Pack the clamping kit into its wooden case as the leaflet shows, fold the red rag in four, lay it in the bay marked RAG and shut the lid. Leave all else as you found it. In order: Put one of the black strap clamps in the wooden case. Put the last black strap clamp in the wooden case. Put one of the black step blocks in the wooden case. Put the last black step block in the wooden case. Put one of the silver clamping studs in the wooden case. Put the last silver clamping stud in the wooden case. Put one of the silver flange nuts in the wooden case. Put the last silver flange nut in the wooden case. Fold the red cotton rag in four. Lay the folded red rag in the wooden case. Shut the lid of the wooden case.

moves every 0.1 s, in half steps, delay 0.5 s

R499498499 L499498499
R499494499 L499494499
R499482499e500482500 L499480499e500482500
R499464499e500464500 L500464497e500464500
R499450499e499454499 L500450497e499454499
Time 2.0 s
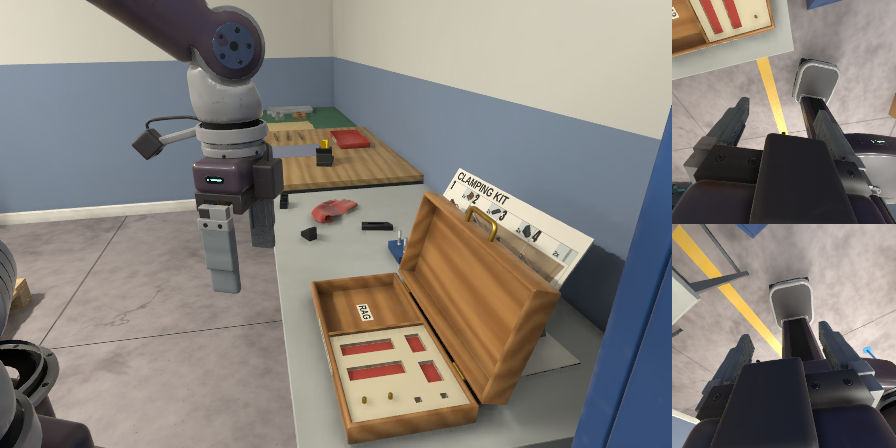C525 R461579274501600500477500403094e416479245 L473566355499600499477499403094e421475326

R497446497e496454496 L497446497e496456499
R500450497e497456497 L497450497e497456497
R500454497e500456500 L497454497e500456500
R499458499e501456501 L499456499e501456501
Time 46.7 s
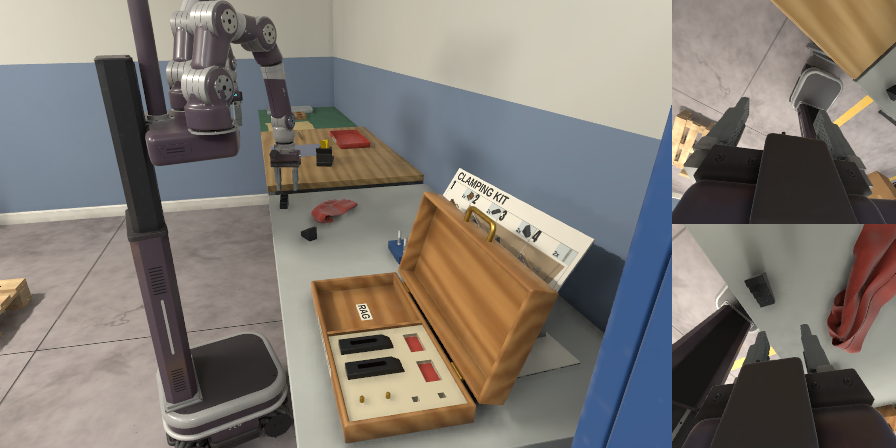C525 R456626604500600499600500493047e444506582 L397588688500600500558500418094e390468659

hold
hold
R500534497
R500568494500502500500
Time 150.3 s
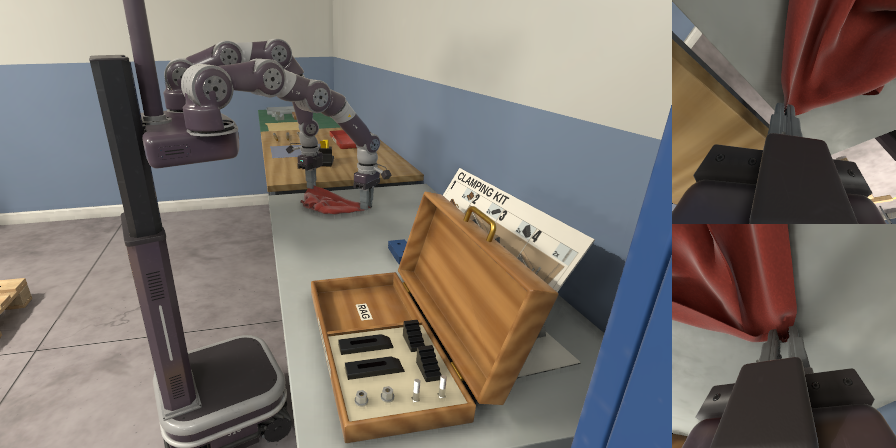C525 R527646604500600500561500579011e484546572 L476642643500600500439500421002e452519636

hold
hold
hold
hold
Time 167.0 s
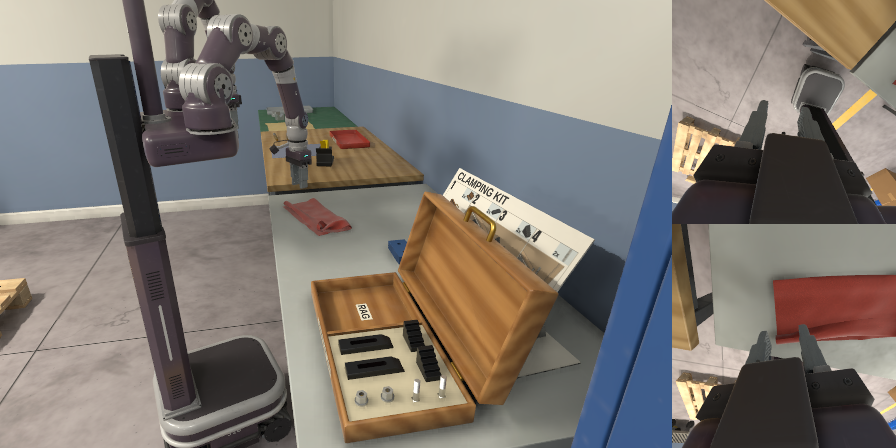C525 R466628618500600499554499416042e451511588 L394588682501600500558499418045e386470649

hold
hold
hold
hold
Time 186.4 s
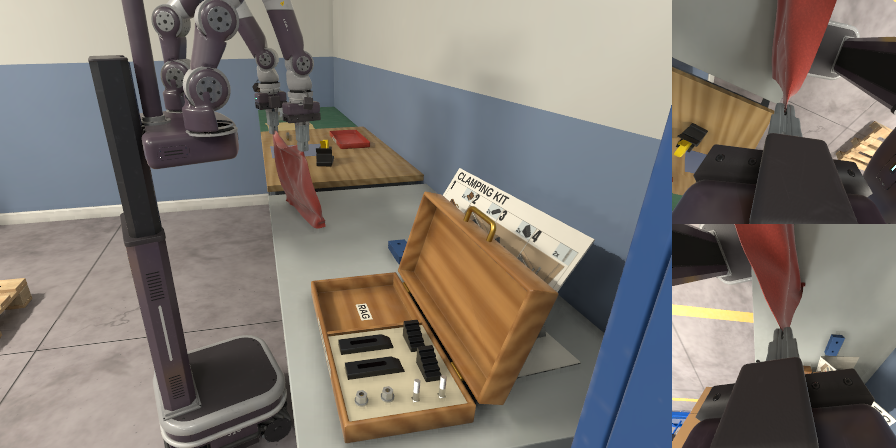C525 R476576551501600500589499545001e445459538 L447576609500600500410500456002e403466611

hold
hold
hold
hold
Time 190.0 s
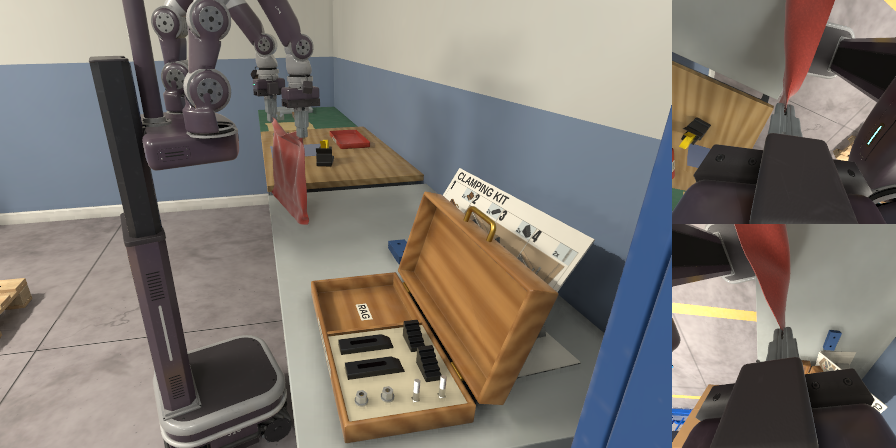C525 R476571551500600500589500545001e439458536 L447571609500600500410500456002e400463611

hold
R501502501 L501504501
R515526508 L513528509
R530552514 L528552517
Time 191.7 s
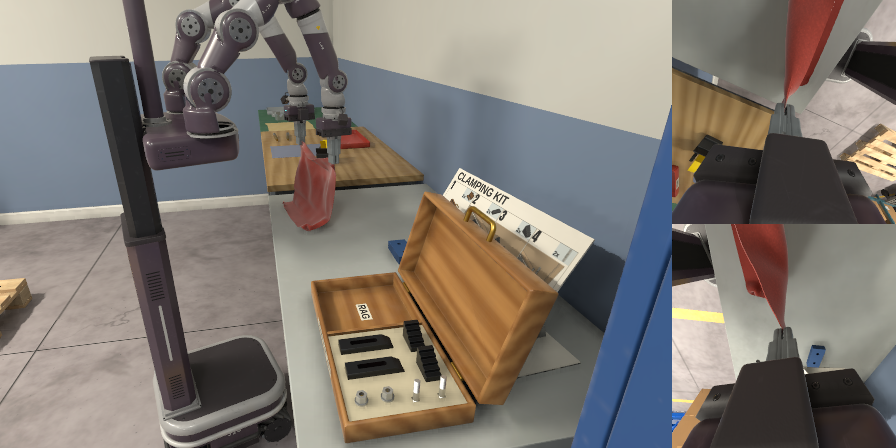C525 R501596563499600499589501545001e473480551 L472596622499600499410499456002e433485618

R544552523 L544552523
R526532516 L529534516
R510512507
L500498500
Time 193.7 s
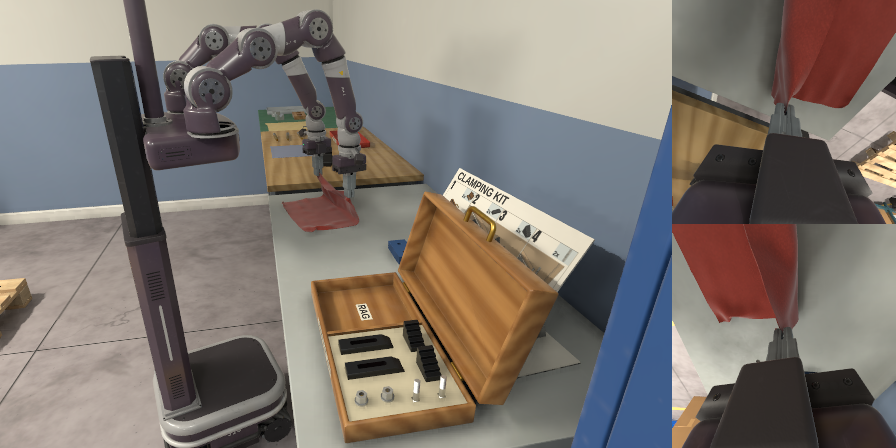C525 R507623568500600500589500545001e485502557 L480626628500600500410500456002e446508623

R454534483 L457530482500504500500
R457534482500504500500 L461530484
R459532482 L464530486500502500500
R465528485 L468526487
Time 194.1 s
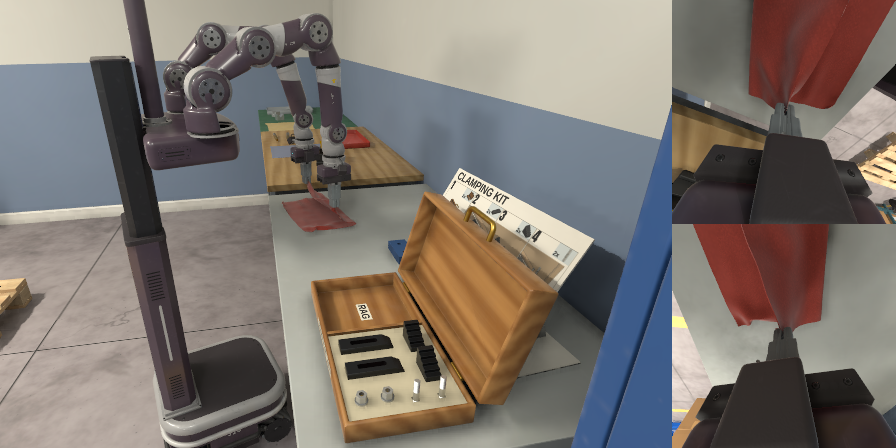C525 R496630563500600500590500544001e486505558 L470632624500600500410500456002e446510621

R470526486 L471524487
R471524487 L473524489
R481514494 L483514492
R491504498 L494504497
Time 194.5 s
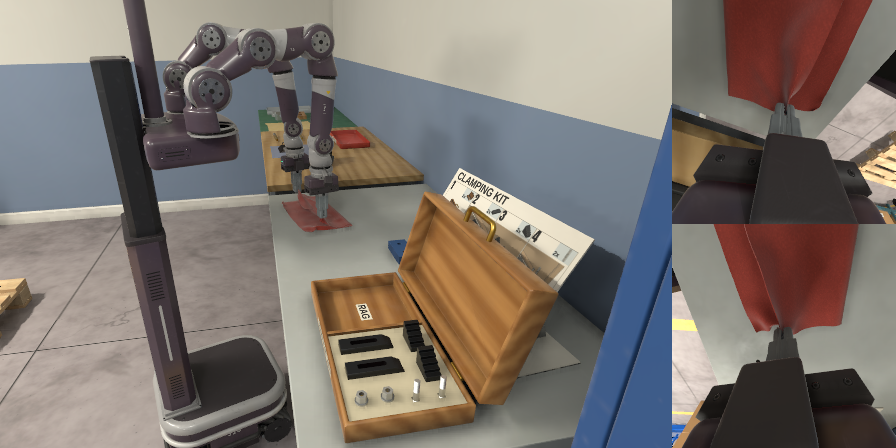C525 R486638559500600500591500541001e487512559 L461640620500600500409500458002e446514619

hold
hold
R497498500500500500540 L497498500500500500540
R497498500500500500540 L497498500500500500540
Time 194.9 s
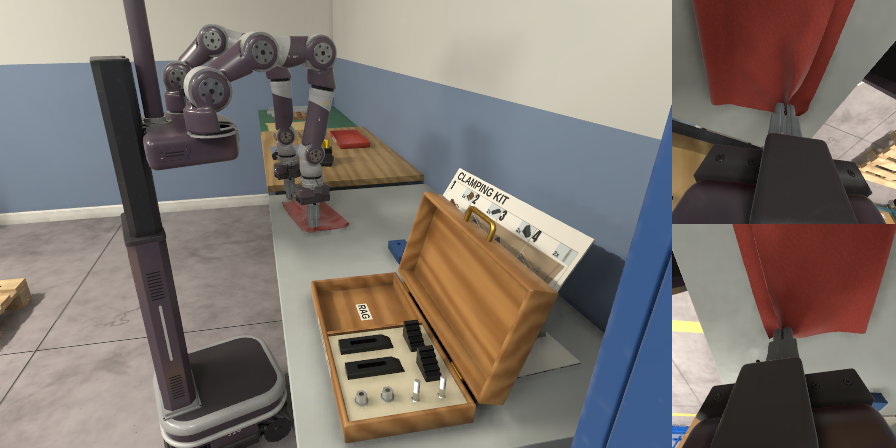C525 R481643556500600500591500541001e488518559 L456644618500600500409500458002e446518618

R497498500500500500540 L497498500500500500540
R500498500500500500523 L499498501500500500540
L499498501500500500540
L499498499500500500538
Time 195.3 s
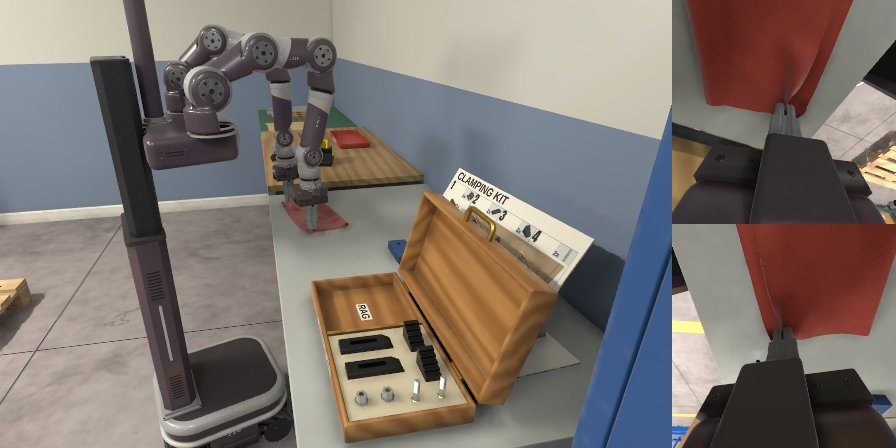C525 R481643556500600500591500541019e488518559 L456644618500600500409500458002e446518617

hold
hold
hold
hold
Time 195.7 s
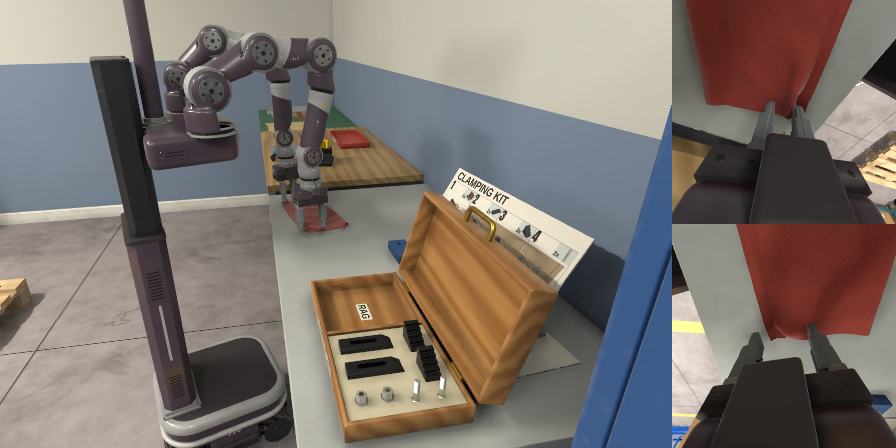C525 R481643556500600500591500541064e488518559 L456644618500600500409500459042e446518618

R497468503499500499478 L496456504
R496438510499502499500 L492418512500496500500
R490438523500514500500 L475414534500478500500e457420526
R485454538500526500500 L456430557500458500500
R483472555500538500500 L446444575500446500500
R484484566500544500500 L443452584499442501500
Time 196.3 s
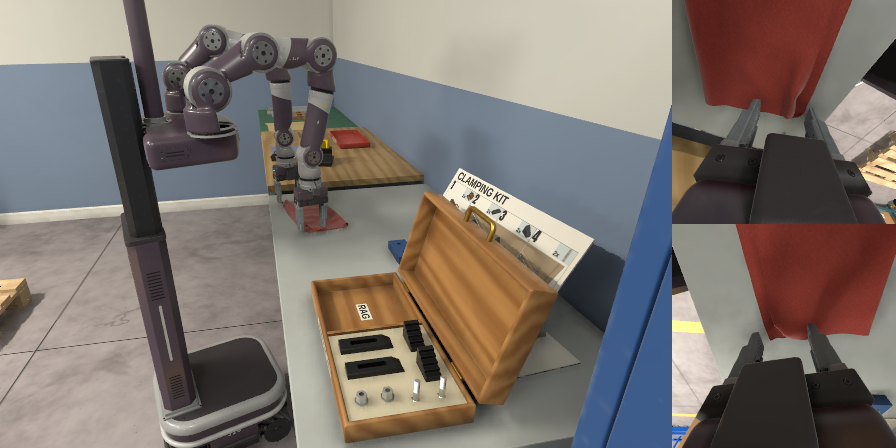C525 R481643556500600500591500541064e487516559 L456644618499600500409499459065e445515618

R482492570499548501500 L442456585499442501500
R480494573500550500500 L439454585499440501500
R477496573500550500500 L438452584501440501500
R478496572500550500500 L436452583501442501500
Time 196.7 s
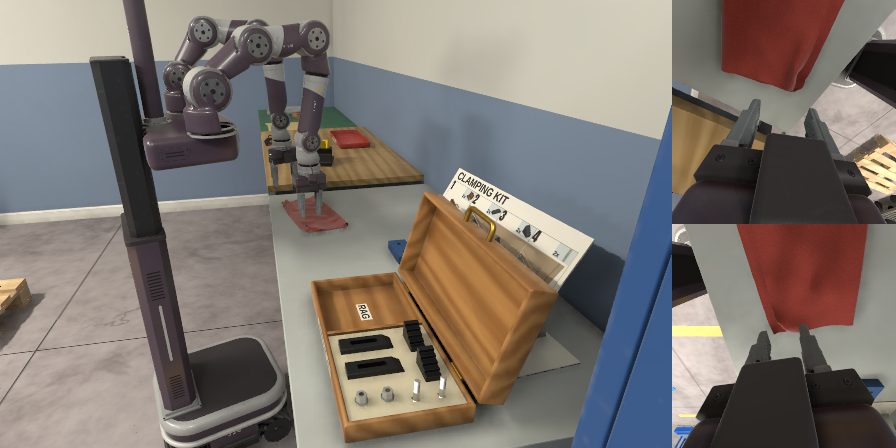C525 R479632562501600500596499530042e481505565 L450627626501600500419500441065e436500626

R480496573501550501500 L435452584501440501500
R483494576501550501500e459502536 L436454583500440503500
R484494577501550499500e459504533 L432454576500442503500
R484494577500550497500 L429450570501444501500
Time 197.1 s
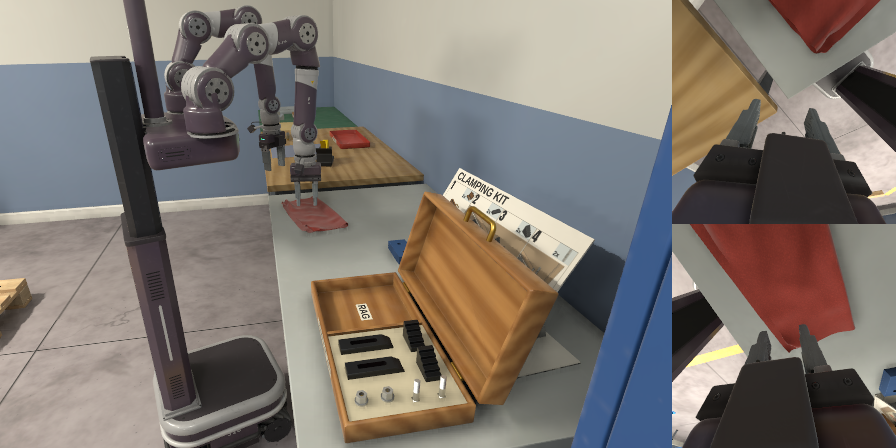C525 R475630579501600499600499491042e472504576 L438616646501600499455499411065e424491639

R480496576500550500500 L420448562501446501500
R478496572500550500500 L416450554500450503500
R478496572501550499500 L413448548502450504500
R480496573503550500500 L410448546502450504500
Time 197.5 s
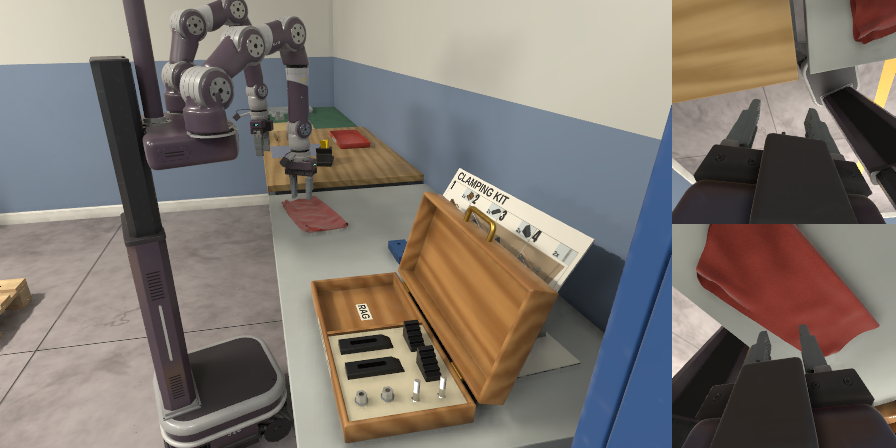C525 R470630592499600500592500460042e464505585 L427608661501600499490499400065e410483648

R480498570501548501500 L410448543500452503500
R481496566501546501500 L414450538500454503500
R488498540501530499500 L443468524500470503500
R495498514503512500500 L476486508
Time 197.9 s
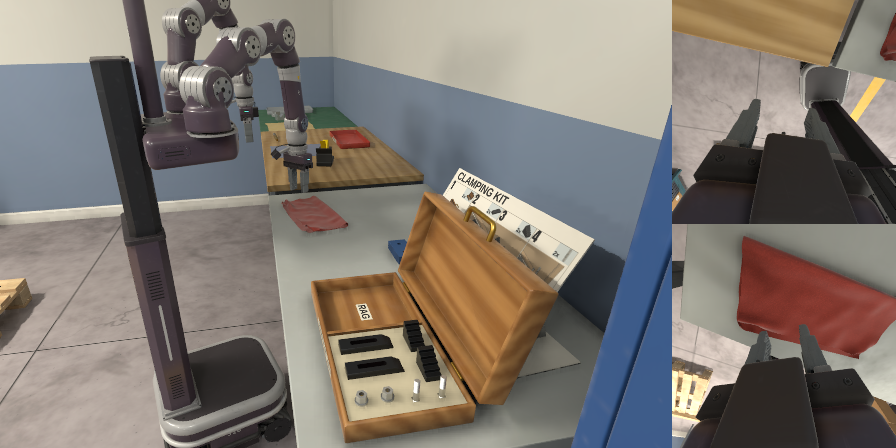C525 R466629609500600499571499430042e456507592 L411598674501600499528499404065e396476649

hold
L500496497501500501500
hold
hold
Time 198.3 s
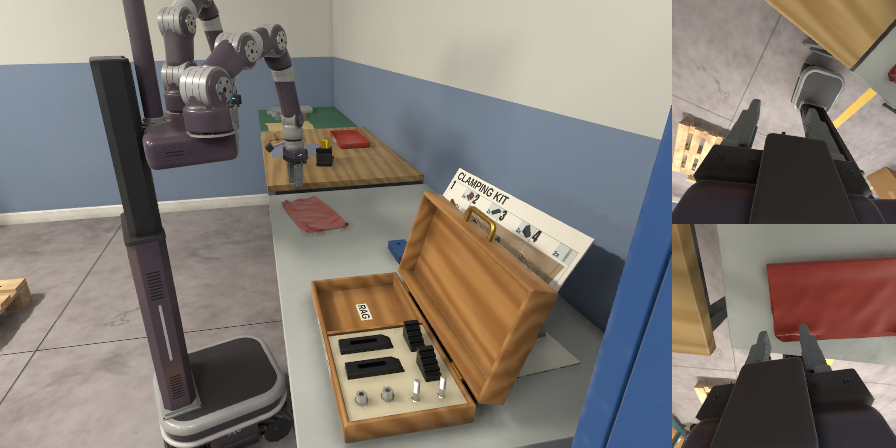C525 R462628624500600499542499409042e451510596 L393588683501600499559499419065e385471647

hold
hold
L501498496
R501498496
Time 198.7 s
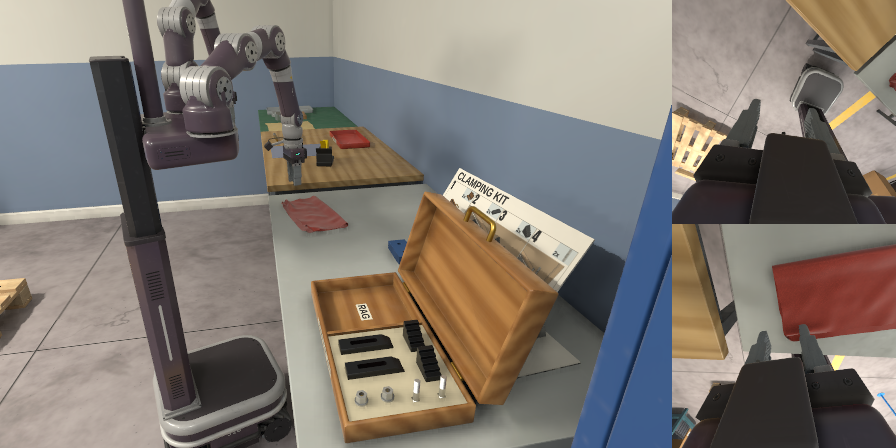C525 R462628624500600500541500409042e451510596 L393587683500600500559500419065e385471647

L500498494
hold
hold
hold
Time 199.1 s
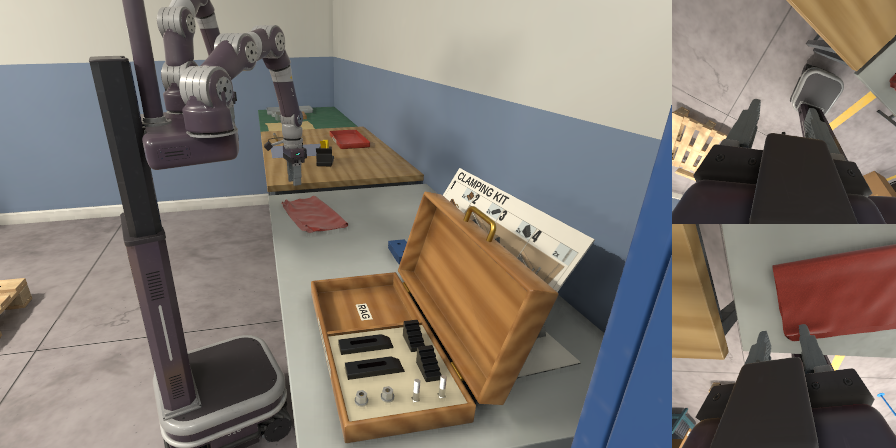C525 R462628624500600500542500409042e451510596 L392587683500600500559500419065e385471647

R506526500499502499500
R514554499496504499500
R517566499494504497500
R516560501497504497500
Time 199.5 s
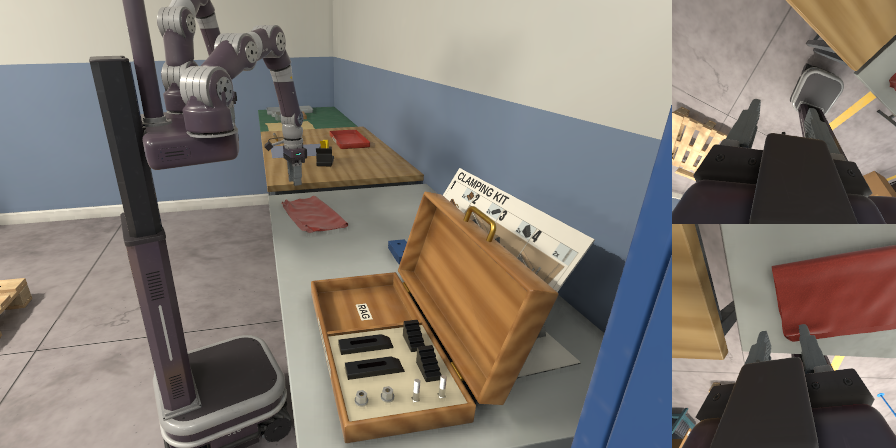C525 R462628624500600500542500409042e451510596 L393587683500600500559500419065e385471647

R508546500
R503530497
R500522497
R500520497
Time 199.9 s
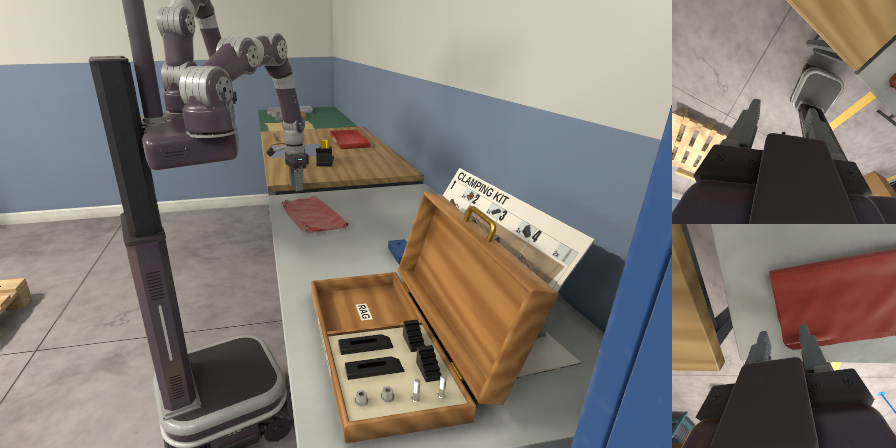C525 R465637624500600497540497408042e453519598 L393587683500600500559500419065e385471647

R500512497
hold
hold
R500504497500500500460
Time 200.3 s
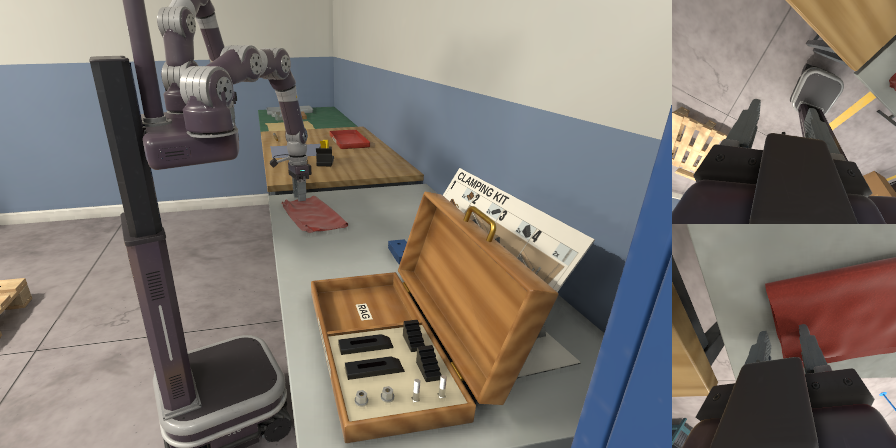C525 R466646625501600497539497408042e454526599 L393587683500600500559500419065e385471647

R500504497500500500460
R498504496500500500469
hold
hold
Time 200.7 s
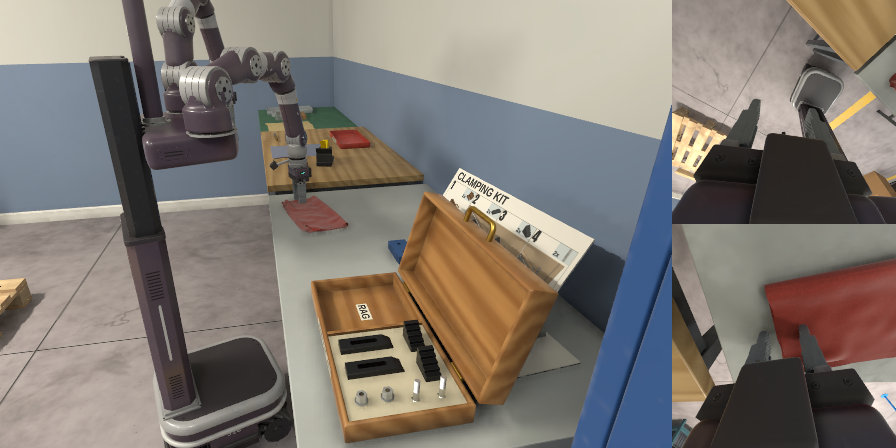C525 R466646625501600497539497408042e454527599 L392587683500600500559500419065e385471647

hold
hold
R500486494501500501500
R501468490503500503500
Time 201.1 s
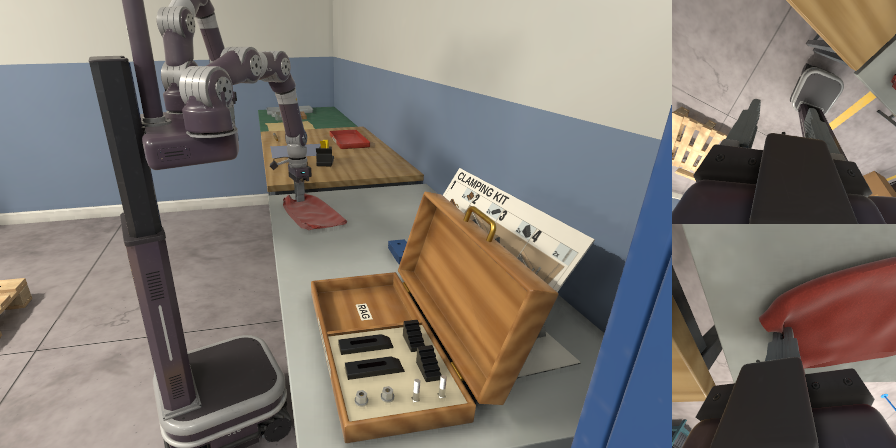C525 R466646625502600497539497408003e454527599 L393587683500600500559500419065e385471647

R502456489503500503500
R502456489503500503500
R501470493
R501486496
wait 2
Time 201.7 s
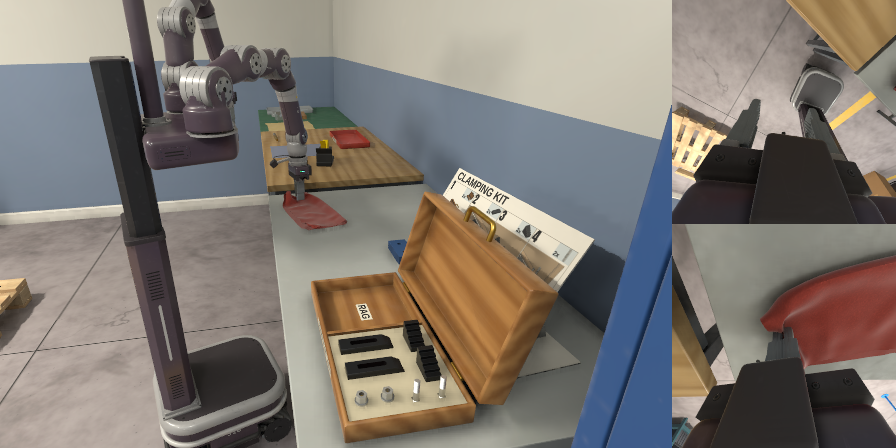C525 R466642624501600498539498408003e454522598 L393588683500600500559500419065e385471647

hold
hold
R509476473
R519456449503502500500
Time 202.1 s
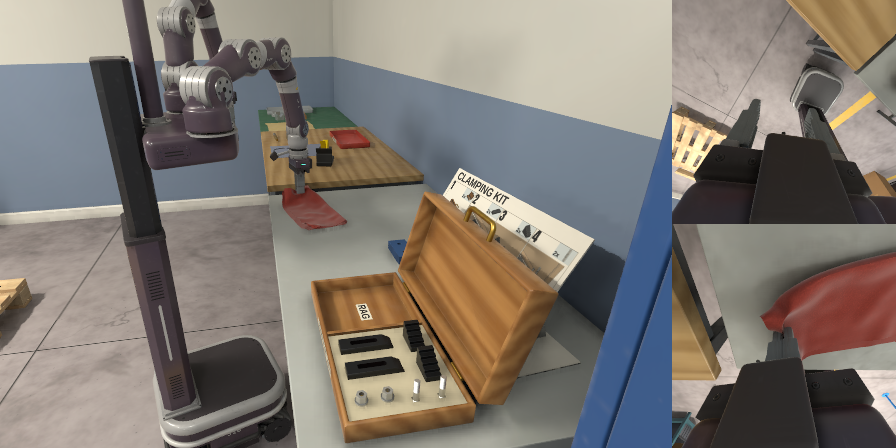C525 R467637623500600499539500408003e455518597 L393587683500600500559500419065e385471647

R524450435506502503500
R523456432507500504500
R525460431512500505500
R526468432516500506500
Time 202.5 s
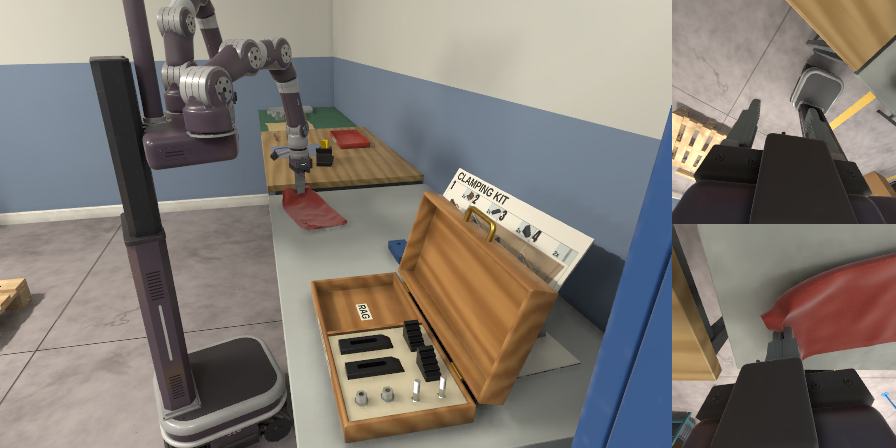C525 R468636621500600499539500408003e455516596 L393587683500600500559500419065e385471647

R528478431519500509500
R526490429520500510500
R525502428525500511500
R523514429529500510500
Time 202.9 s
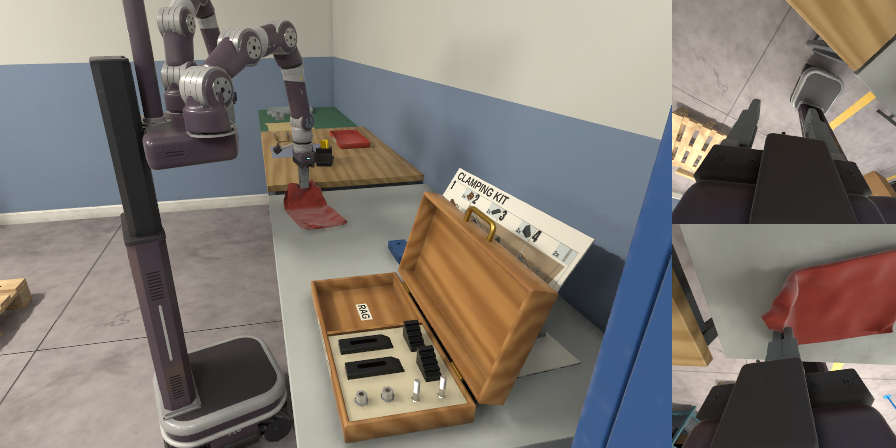C525 R473626608498600506538506408003e462505586 L393587683500600500559500419065e385471647

R524524435529500510500
R522532437527500509500
R521540438522500509500
R522548439516500506500
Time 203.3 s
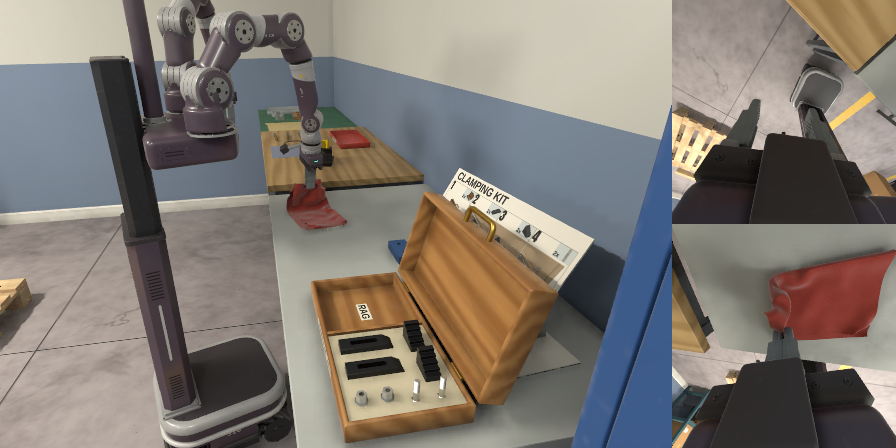C525 R479624594491597521536523410003e467504566 L393587683500600500559500419065e385471647

R520552442513500504500
R517550448511500502500
R510532466507500501500
R503512484
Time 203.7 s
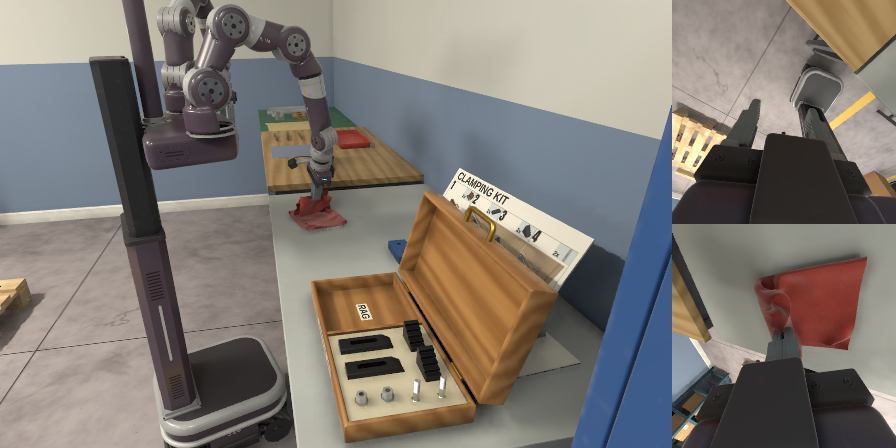C525 R484631581484591539534542416003e474514549 L393587683500600500559500419065e385471647

hold
hold
hold
hold
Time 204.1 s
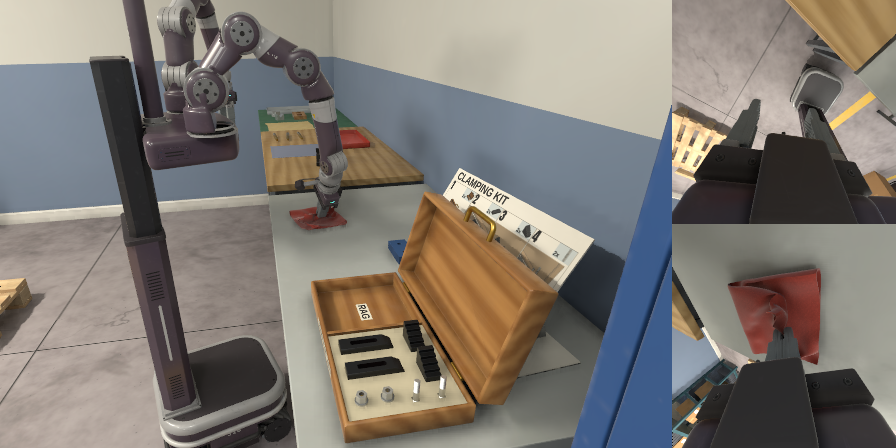C525 R488641571481586546533550420003e479526539 L393587682500600500559500419065e385471647

hold
R500498500
hold
hold
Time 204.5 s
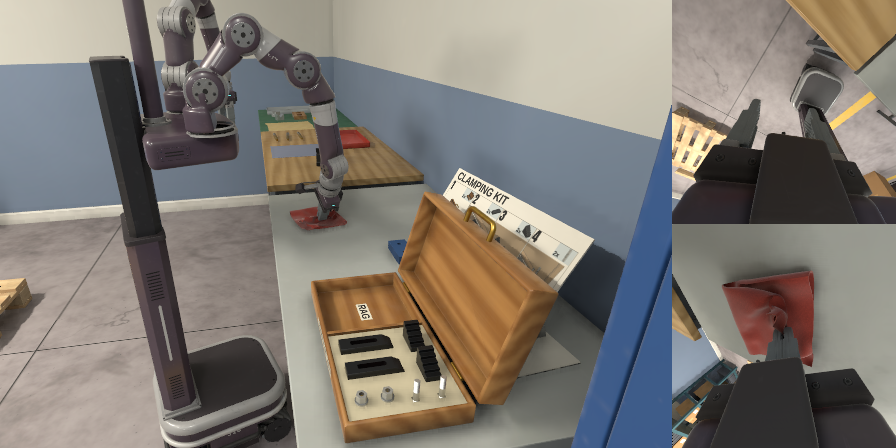C525 R488641570481587546533550420003e479526539 L393587683500600500559500419065e385471647

hold
R499500499500500500540
R499500499500500500540
R499498499500500500540
R499498499501500501540
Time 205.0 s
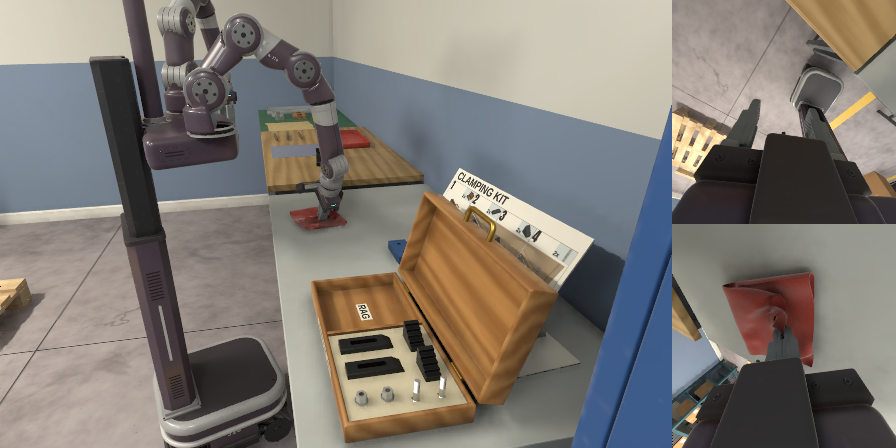C525 R488641571481587546533550420003e479526539 L393587683500600500559500419065e385471647

R499498499501500501540
R499498499500500500525
hold
hold
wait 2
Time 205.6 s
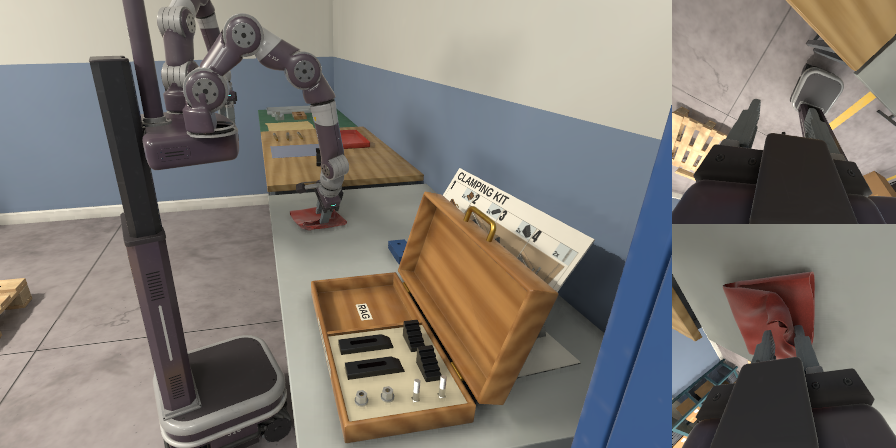C525 R488641571481587546533550420055e480526539 L393587683500600500559500419065e385471647

R504466487499500499510
R507436477497500497500
R507444480487500494500
R502472486474500490500
R501484493467500489500
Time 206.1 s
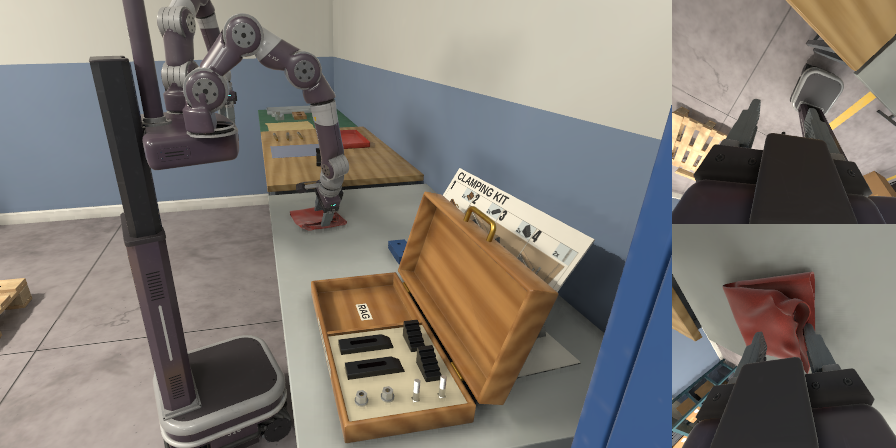C525 R488641571481587546533550420055e480526539 L393587683500600500559500419065e385471647

R501484496465500488500
R501484496465500488500
R500484494467498489500
R500486494474498490500
